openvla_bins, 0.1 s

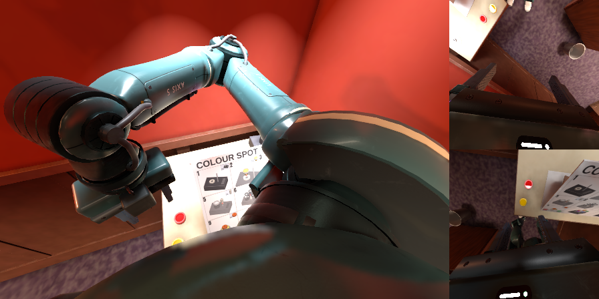R -143 109 290, -7 65 76, 78 -44 44, 58. L -417 32 103, 0 72 70, -64 53 -55, 110. Base. Head -50 44. Camera 585, 0 -72 -70

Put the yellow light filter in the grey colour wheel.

127 143 141 129 125 127 135 128 128 128 128 128 128 255 128 128 128 128 128
